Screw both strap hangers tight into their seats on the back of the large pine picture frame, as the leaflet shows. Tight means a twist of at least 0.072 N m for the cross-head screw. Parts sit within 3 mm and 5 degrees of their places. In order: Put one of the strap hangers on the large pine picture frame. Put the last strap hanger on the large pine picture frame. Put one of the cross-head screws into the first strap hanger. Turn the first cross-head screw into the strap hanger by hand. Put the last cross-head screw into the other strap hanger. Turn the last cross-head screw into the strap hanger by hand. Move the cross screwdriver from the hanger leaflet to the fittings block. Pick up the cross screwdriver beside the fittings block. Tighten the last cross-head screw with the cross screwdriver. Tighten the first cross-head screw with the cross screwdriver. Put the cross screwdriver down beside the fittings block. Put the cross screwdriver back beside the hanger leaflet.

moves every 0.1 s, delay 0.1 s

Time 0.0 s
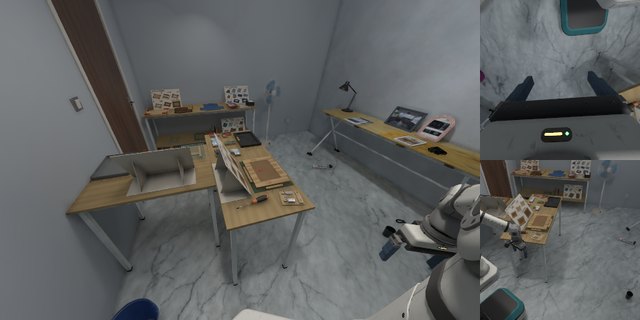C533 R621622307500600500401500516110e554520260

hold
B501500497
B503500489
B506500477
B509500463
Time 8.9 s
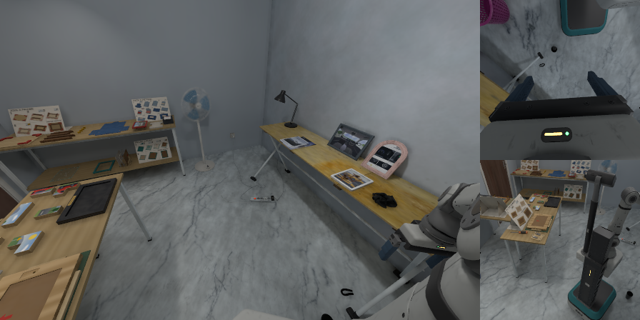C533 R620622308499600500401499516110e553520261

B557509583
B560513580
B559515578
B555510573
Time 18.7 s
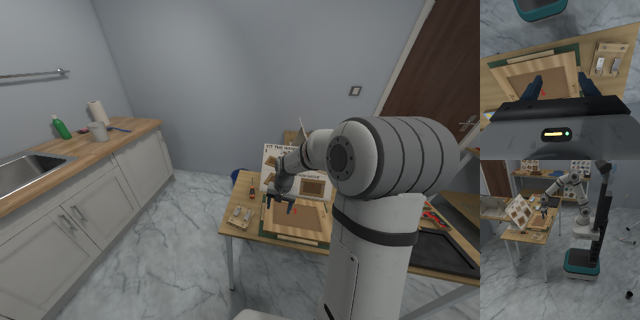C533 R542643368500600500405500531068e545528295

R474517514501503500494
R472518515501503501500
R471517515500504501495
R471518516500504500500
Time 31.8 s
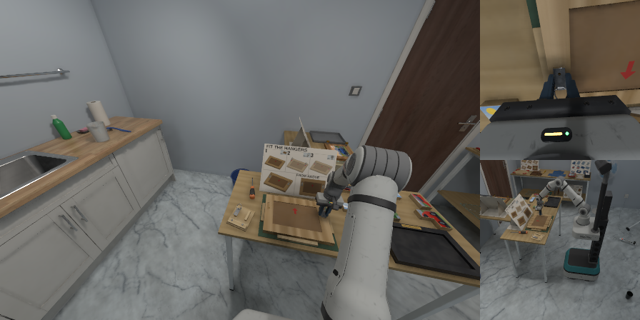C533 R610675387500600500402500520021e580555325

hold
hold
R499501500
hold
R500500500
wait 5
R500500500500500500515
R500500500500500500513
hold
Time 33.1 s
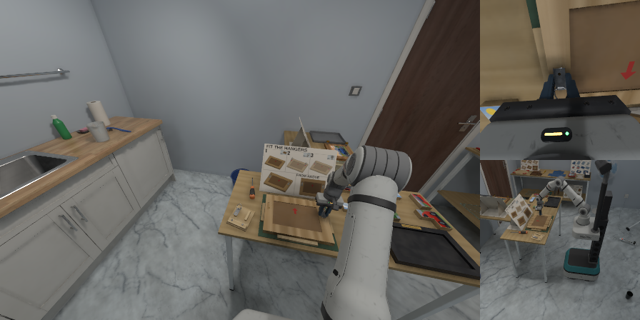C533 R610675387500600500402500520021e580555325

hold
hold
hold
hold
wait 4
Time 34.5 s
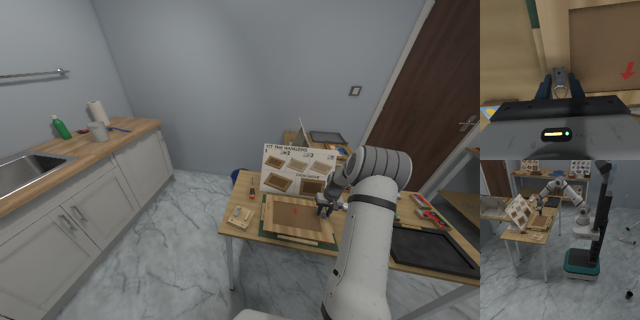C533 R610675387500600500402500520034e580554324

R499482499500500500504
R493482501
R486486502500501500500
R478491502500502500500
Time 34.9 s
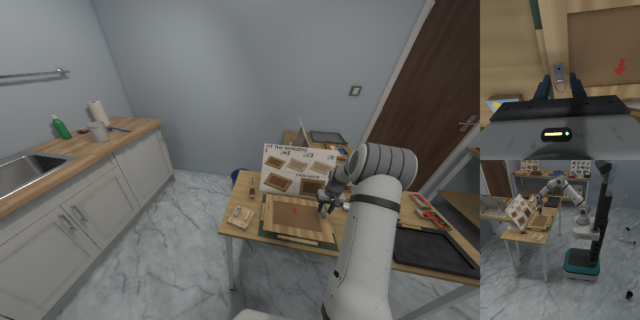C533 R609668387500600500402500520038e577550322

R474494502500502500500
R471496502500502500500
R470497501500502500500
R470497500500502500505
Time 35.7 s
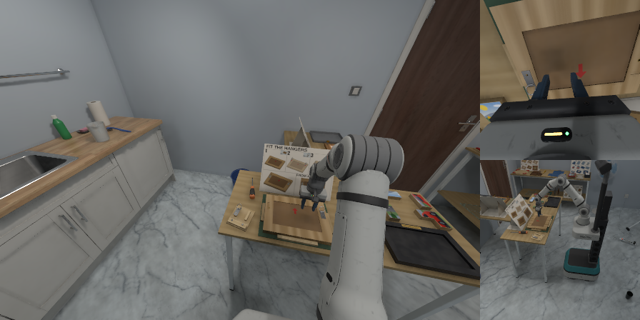C533 R586665388501600500403501525041e566545320

R489499501
R494500500500501500500
hold
R500499500500500500504
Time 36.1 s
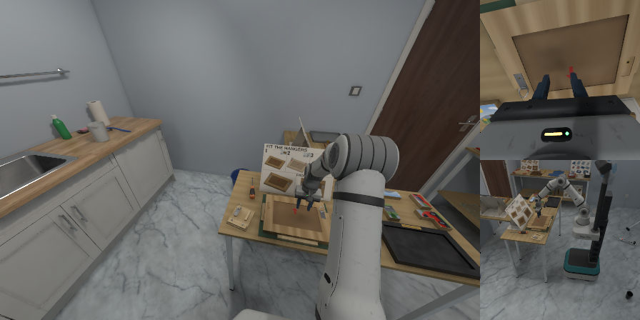C533 R582664388500600500404500527041e564545320

R500499500
hold
hold
R500500500500500500497
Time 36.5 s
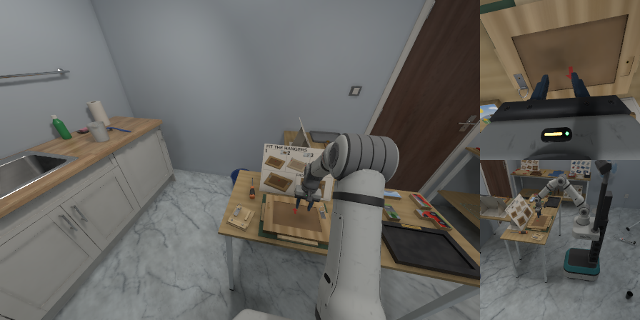C533 R582664388500600500404500527045e564545320

hold
hold
R496500501
R491501501
R485501501500501500500
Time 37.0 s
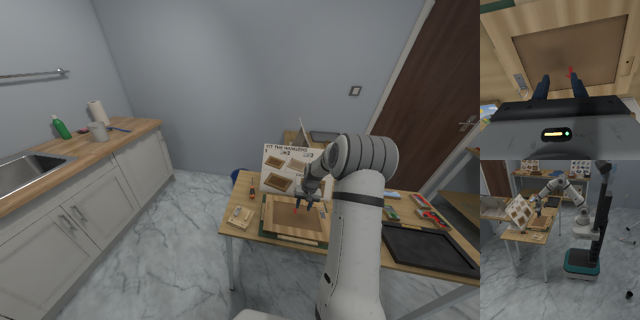C533 R581664388500600500404500527042e563545320

R480500500500502500500
R474499501500502500500
R469500502500502500500
R467500503500502500500
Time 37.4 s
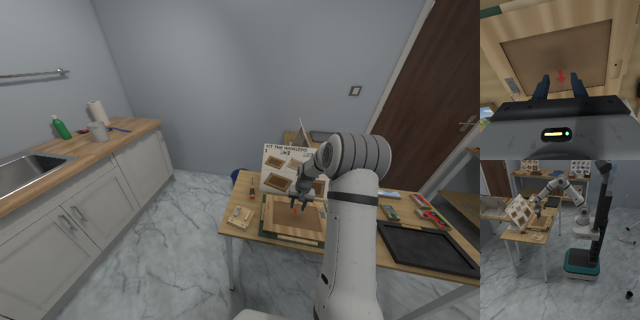C533 R572664389500600500404500529042e558544320

R467500502500502500500
R468500502
R469500503500502501500
R469501503500502501500
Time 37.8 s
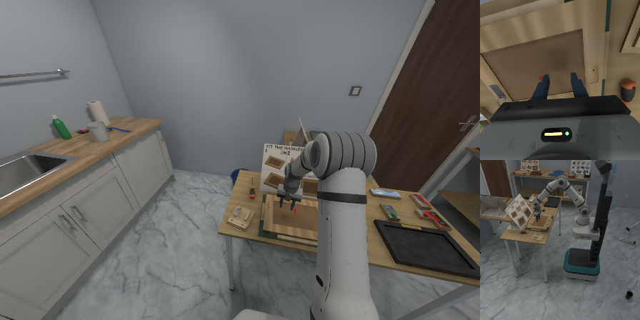C533 R558665390501600500405501531042e552544321

R468501501500502500500
R468501500500502500500
R468501501500502500500
R469502501500502500500
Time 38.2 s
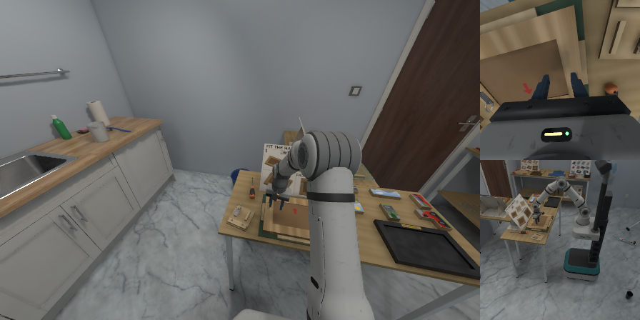C533 R545665390501600500406501535042e545544321

R468503501500502500500
R468501501500502501500
R469500501500502501500
R469499501500502500500
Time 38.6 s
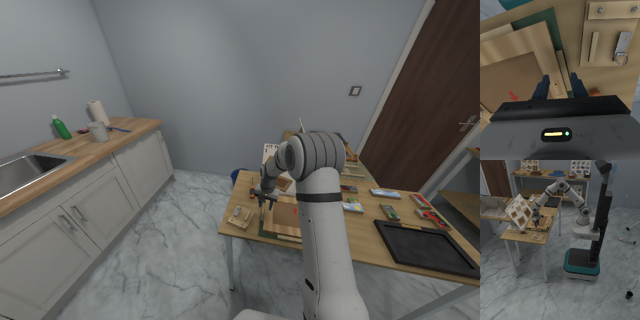C533 R532666390500600500407500537042e539545322

R468500501500502500500
R468500502500502500500
R469500502500502501500
R468499502500502501500
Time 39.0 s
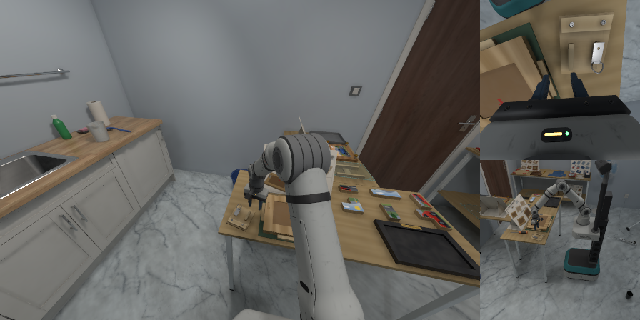C533 R518666391501600500408501540042e532546322

R467500502500502500500
R467503502500502500500
R469507501
R474514502
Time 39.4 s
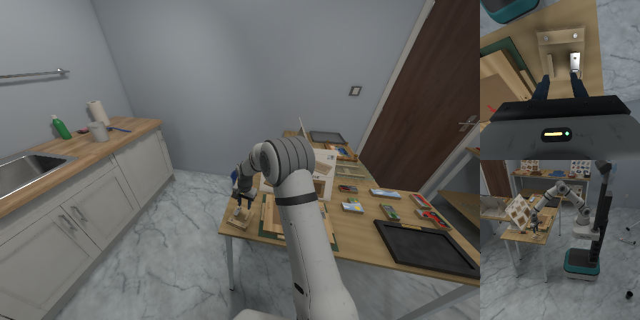C533 R505667391501600500410501543042e525549324

R479519504
R489521503
R497519501
R501515499
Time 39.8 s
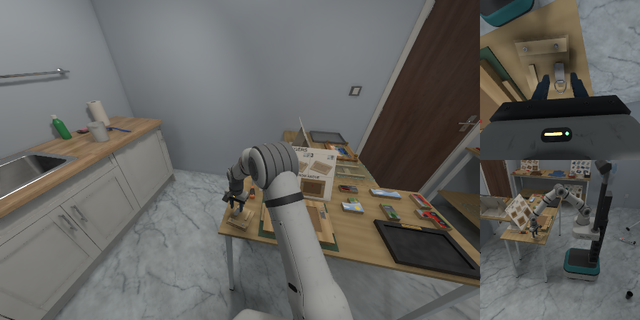C533 R498674392501600499410501543042e521555327

R501512499
R501507500
hold
hold
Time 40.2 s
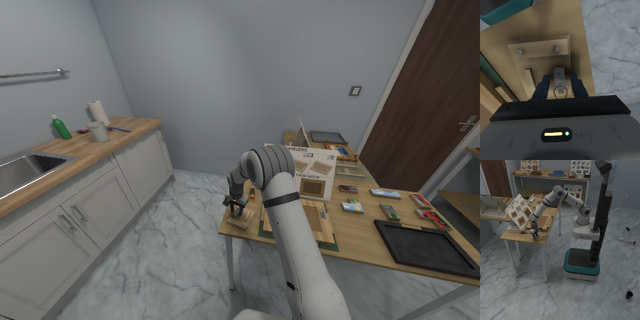C533 R498679392500600500410500543042e521556329

hold
hold
R500500500500500500494
hold
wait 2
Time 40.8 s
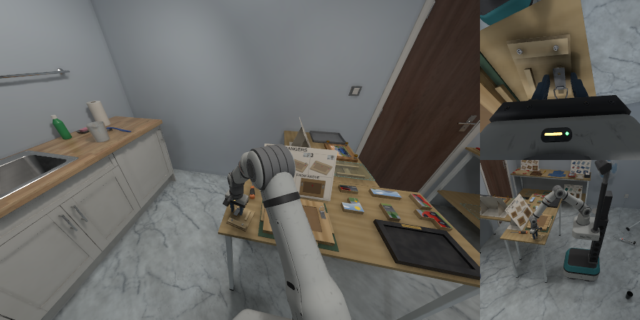C533 R498679392500600500410500543036e521556329

R500499500501500500494
hold
R500499499500500500494
R500500500
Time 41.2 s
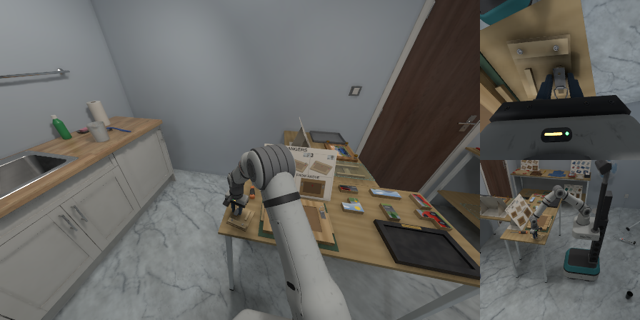C533 R498679392500600500410500543024e521556329

R500500500500500500494
R500500500
hold
R500500500500500500494
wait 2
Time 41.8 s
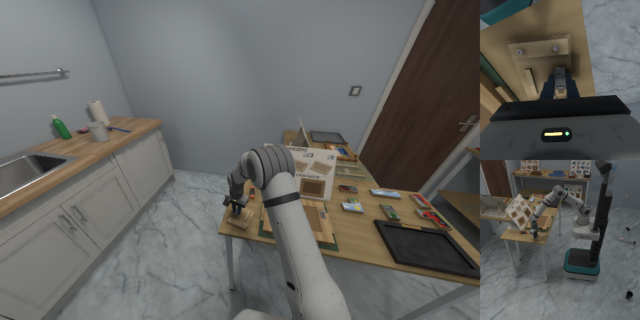C533 R498679392500600500410500543021e521556329

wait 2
R500496500
R499491500
R499485500
R500482500
R506479501
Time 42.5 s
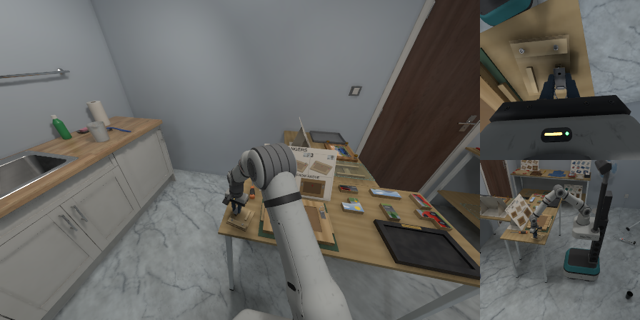C533 R498674392500600500410500543021e522553326

R513478502
R520481502
R524485503500499500500
R527492504500497500500
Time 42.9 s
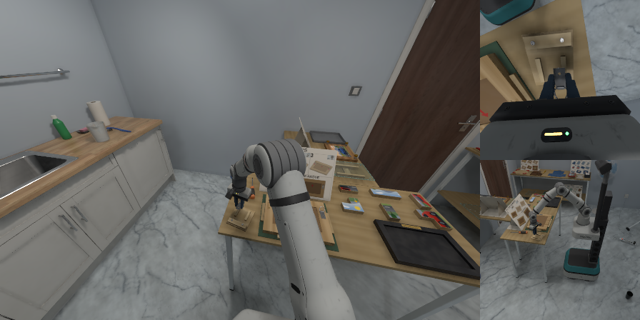C533 R504666393500600500410500543021e527549324

R528497505500496500500
R529499505500495500500
R529499504500494499500
R529498504500494499500
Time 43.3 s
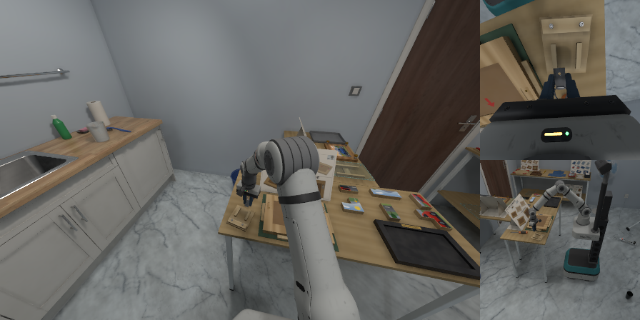C533 R516665395500600500407500537021e533548324

R529499504500495500500
R529500505500495500500
R529500504500495500500
R529499504500495499500
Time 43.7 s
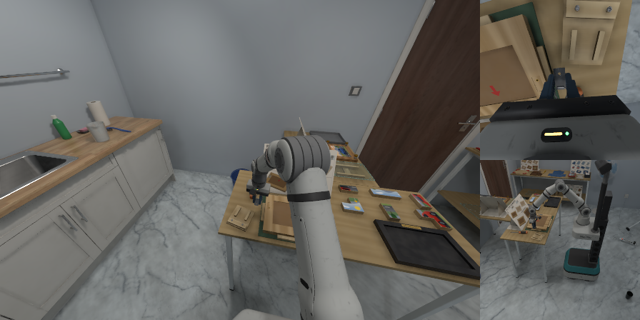C533 R528664397500600500404500529021e538548325

R528498505500495499500
R525498505500495500500
R521499504500496500500
R515499503500497500500
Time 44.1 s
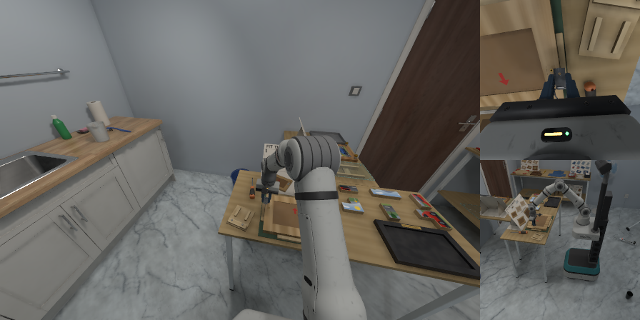C533 R539664399500600500403500522021e544548326

R510500502
R505500501500499500500
hold
hold
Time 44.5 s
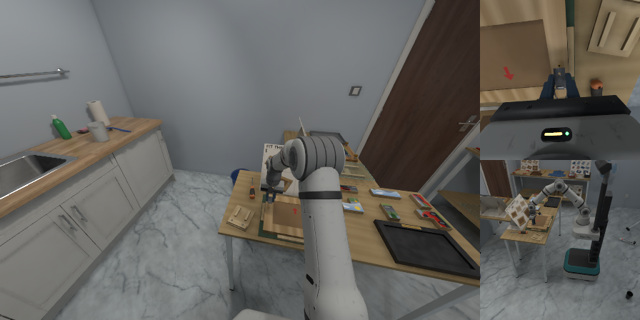C533 R543664400500600500402500520021e545549326

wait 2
R500502500
R500504500
R501507500
R501509500
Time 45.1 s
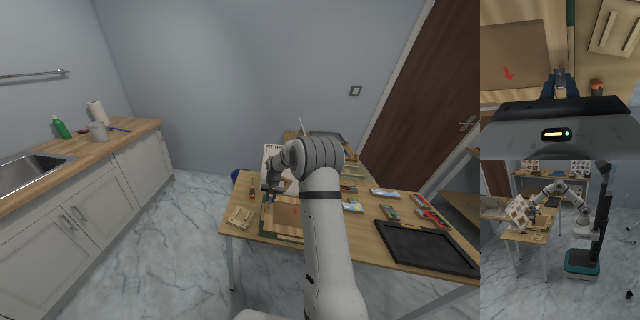C533 R543666400500600500402500520021e545549327

R501512500
R500514500
R499514500
R499511500
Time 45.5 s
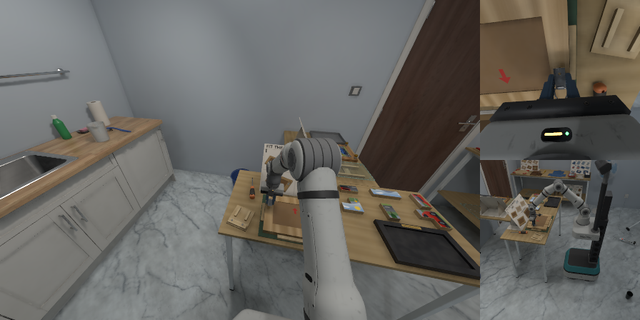C533 R543671400500600500402500520021e545552330

R499508500
R500506500
hold
hold
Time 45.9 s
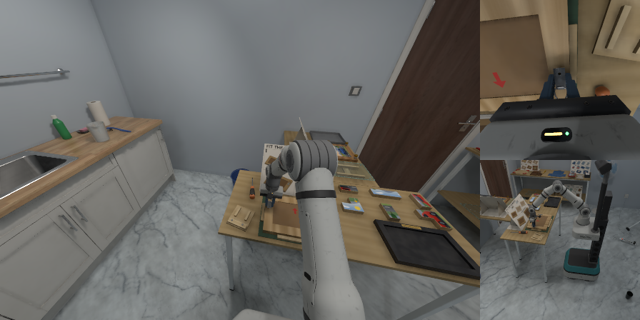C533 R542674400500600500402500520021e545554331

hold
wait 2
R500500500
R501501501
R501502501
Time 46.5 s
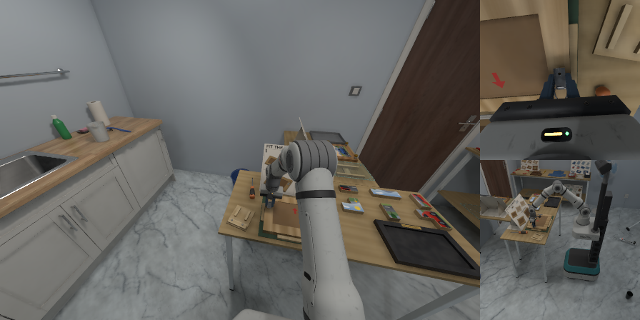C533 R543674401500600500402500520021e545554331

R501502501
R500502500
hold
R500501500
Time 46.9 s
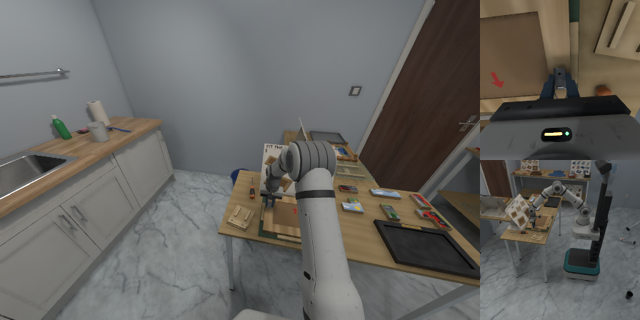C533 R543675401500600500402500520021e545554332

R500501500
hold
R500501500
hold
R500501500
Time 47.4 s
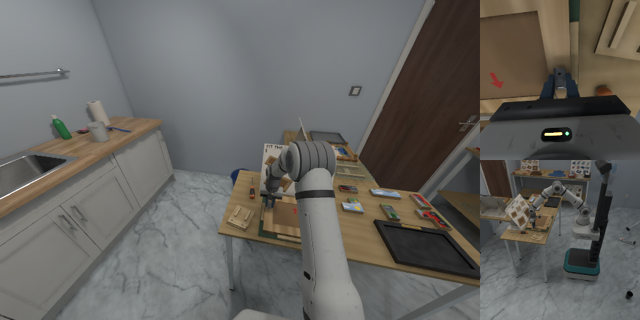C533 R543675401500600500402500520021e545554332

R500500500
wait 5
R500501500
hold
hold
hold
hold
R499500499
R499499499
hold
hold
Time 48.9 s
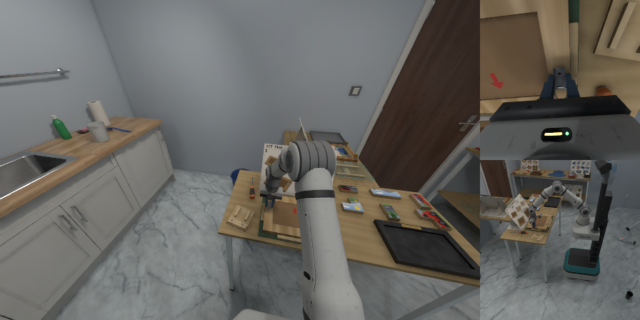C533 R543675401500600500402500520021e545554332

hold
R500499499
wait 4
R500499500500500500514
R500500500500500500513
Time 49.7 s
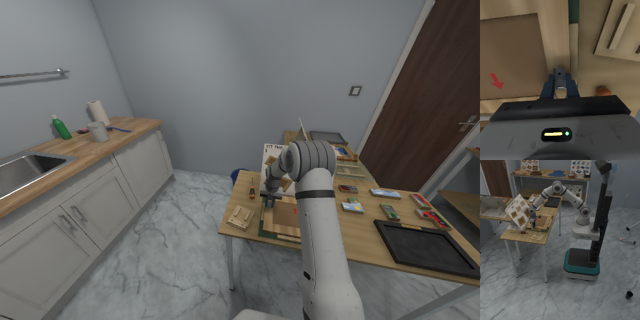C533 R543675401500600500402500520021e545554331

hold
hold
hold
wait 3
R501495500
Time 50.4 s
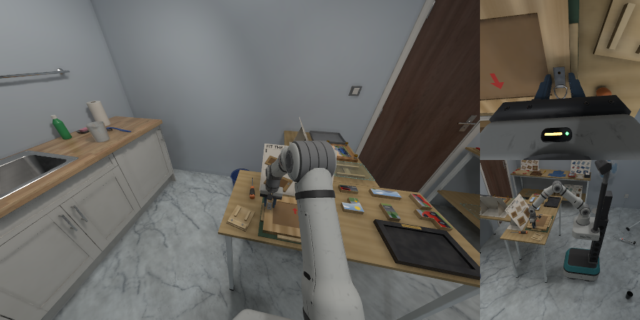C533 R543675401500600500402500520034e545554332

R501490500
R501484500
R498481498500500500496
R491483492
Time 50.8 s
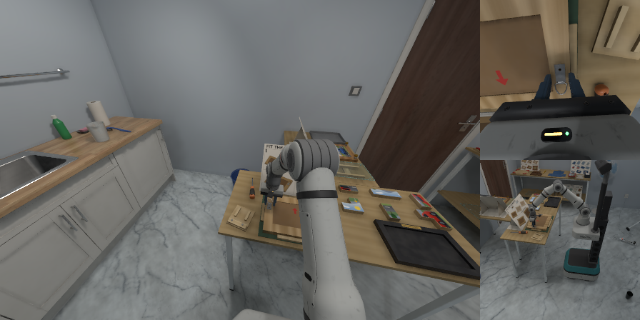C533 R542668400500600500402500520034e545551329

R483488486500500500494
R478492483500500500495
R476494483
R476499481
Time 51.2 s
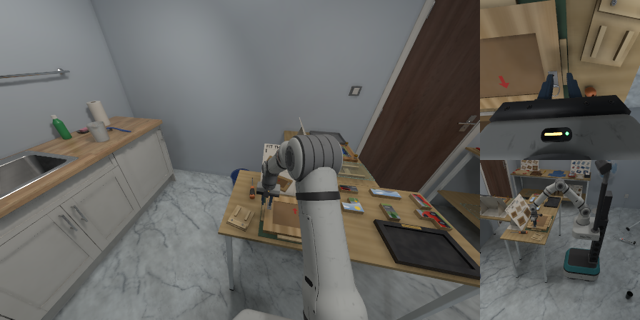C533 R535665394500600500402500520026e541546324

R475503481500501500500
R474505481
R473505482
R473505481
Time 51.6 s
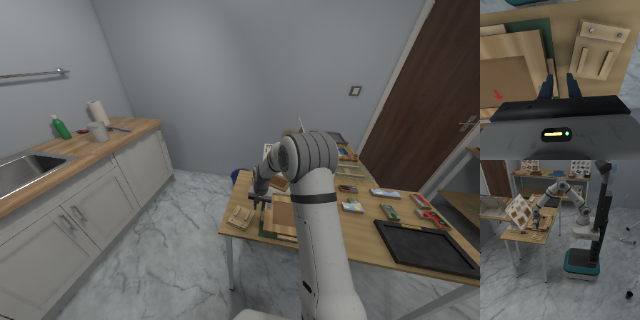C533 R524667386500600501402500521026e536544320

R474504481500501500500
R476503481
R476503481500501500500
R475504480499501501500
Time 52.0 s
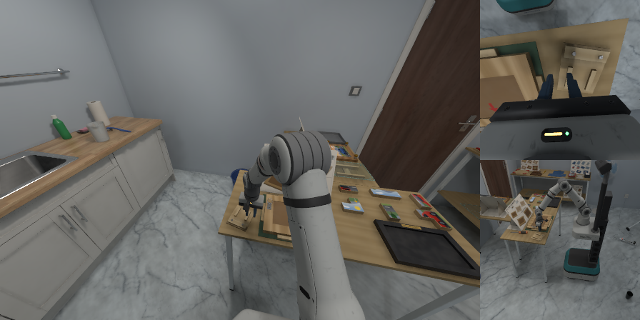C533 R513669378501600501403501522026e530542317

R475505481
R482509487500501500500
R490512493
R496513498
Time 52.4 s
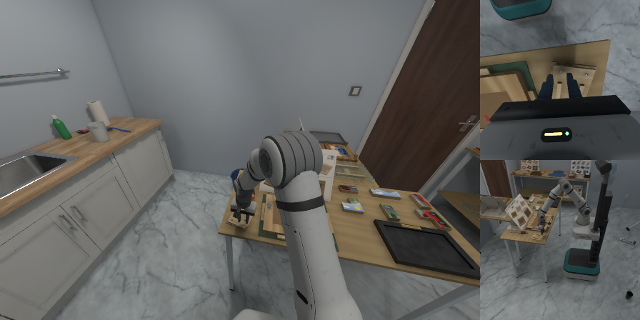C533 R506672372501600501403500524026e526542316

R499510500
R500506500
R500502500
hold
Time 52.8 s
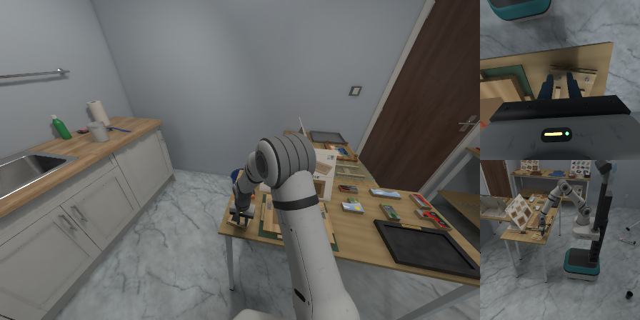C533 R505675372500600500403500523026e525544317

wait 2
R500502500500500500494
R500503501
R501505501
R501505501
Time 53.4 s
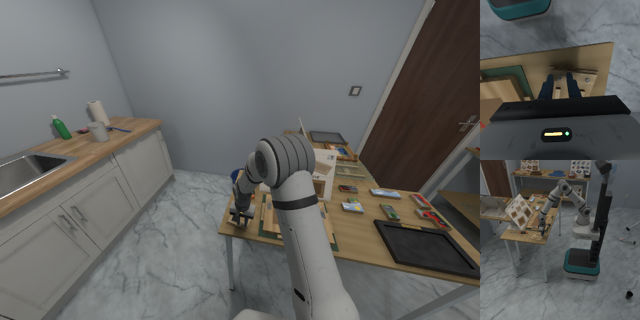C533 R505676373500600500403500523020e525545318

R501504501
R500503501
hold
R500500499500500500503
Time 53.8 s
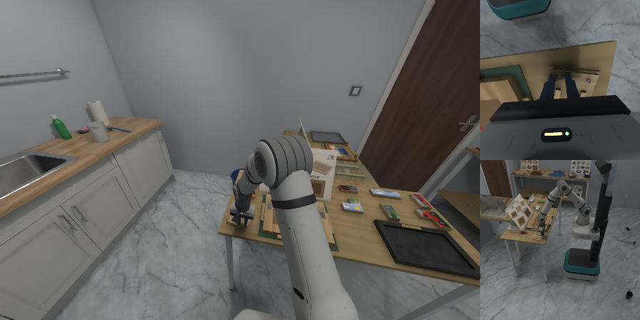C533 R506678373500600500403500524020e524546319

hold
R500500500
R500500500500500500496
R500500500
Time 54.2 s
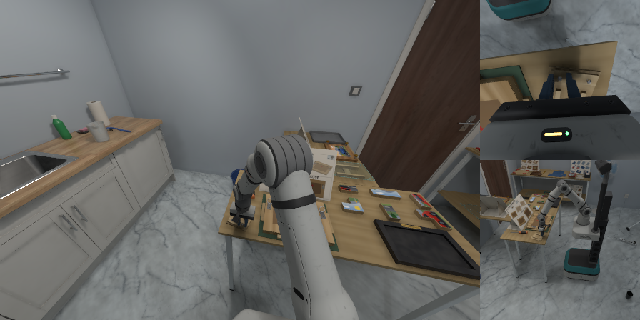C533 R506678373500600500403500523023e525546319

hold
hold
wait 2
R500500500500500500492
hold
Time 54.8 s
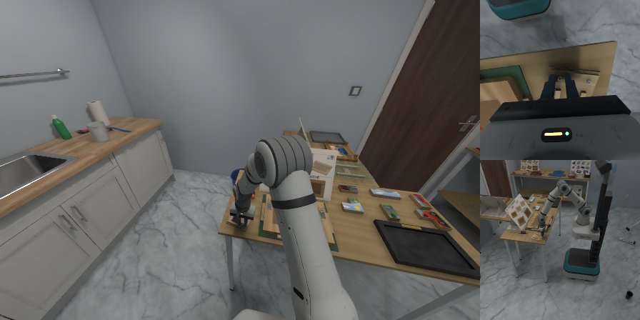C533 R506678373500600500403500523015e524546319

R500500500500500500496
hold
R500499500500500500497
hold
R500500500500500500497
hold
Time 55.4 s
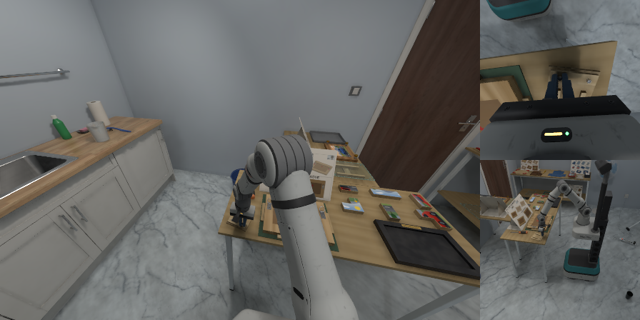C533 R506678373500600500403500523008e524546319

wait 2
R500495500
R501490500
R502484500
R505481500
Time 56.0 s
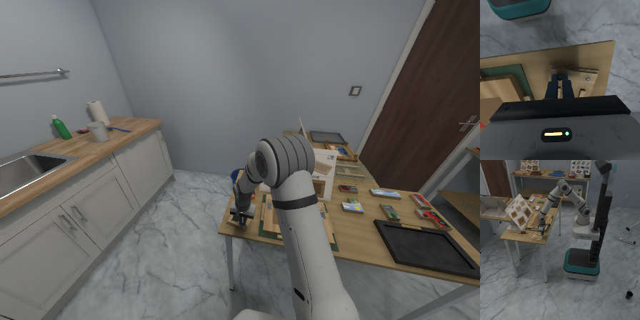C533 R506674373500600500403500523008e525544317

R512479501
R519479502
R525484503
R528490503
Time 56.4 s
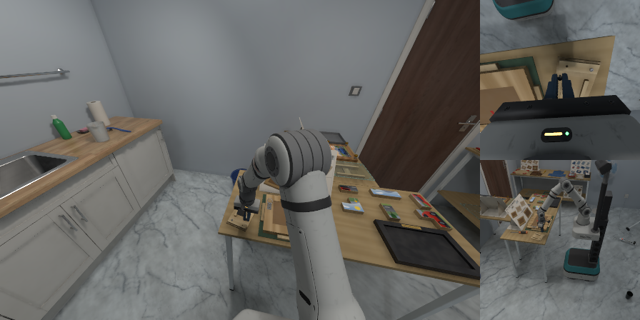C533 R515666374500600500403500523008e531539313

R531495503
R532498503500499500500
R532500503
R531501503
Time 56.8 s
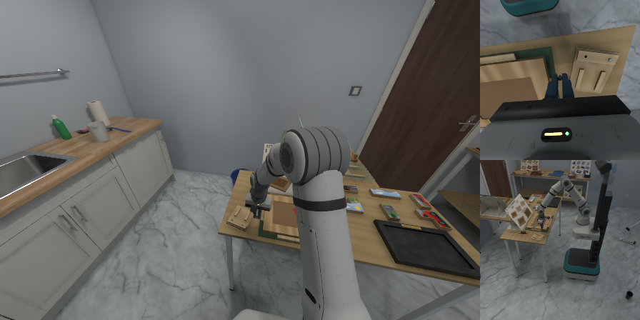C533 R526665375500600500403500523008e537538313

R531501503
R532501503
R533501503
R533501503
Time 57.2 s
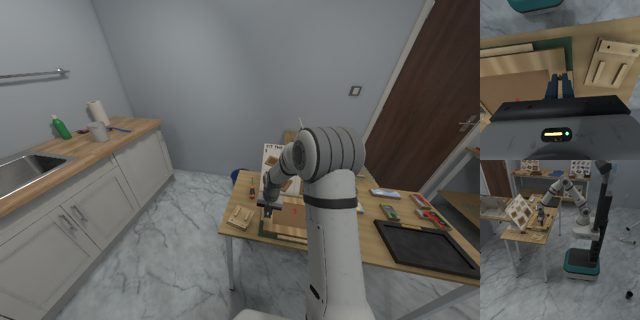C533 R540666377500600500403500523008e544538314

R532501502
R532500503500499500500
R533500503
R533500503
